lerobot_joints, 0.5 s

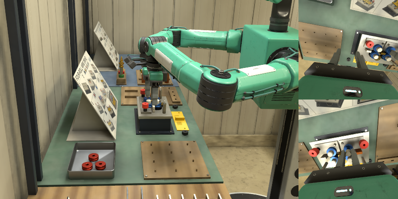R joints 88 23 -85 96 -91 95 -110, 578 -43 120, 0 0 -100, 5 -100 0, 19. L joints 92 39 -83 106 -87 97 -110, 557 155 161, 1 0 -100, 5 -100 0, 48. Torso joints 608. Base. Camera 613 1374 633, -3 -93 -36, -100 2 3
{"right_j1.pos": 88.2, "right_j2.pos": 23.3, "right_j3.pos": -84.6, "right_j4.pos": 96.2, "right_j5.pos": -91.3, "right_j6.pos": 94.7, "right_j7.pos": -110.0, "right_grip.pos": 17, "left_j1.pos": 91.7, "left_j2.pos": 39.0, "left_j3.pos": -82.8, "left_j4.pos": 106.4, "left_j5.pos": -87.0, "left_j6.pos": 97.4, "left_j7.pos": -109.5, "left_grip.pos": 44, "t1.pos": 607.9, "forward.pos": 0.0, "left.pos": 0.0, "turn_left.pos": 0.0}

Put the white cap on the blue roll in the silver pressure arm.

{"right_j1.pos": 87.5, "right_j2.pos": 23.3, "right_j3.pos": -85.1, "right_j4.pos": 96.1, "right_j5.pos": -92.1, "right_j6.pos": 94.0, "right_j7.pos": -110.2, "right_grip.pos": 0, "left_j1.pos": 91.7, "left_j2.pos": 39.0, "left_j3.pos": -82.8, "left_j4.pos": 106.4, "left_j5.pos": -87.0, "left_j6.pos": 97.4, "left_j7.pos": -109.5, "left_grip.pos": 44, "t1.pos": 607.9, "forward.pos": 0.0, "left.pos": 0.0, "turn_left.pos": 0.0}
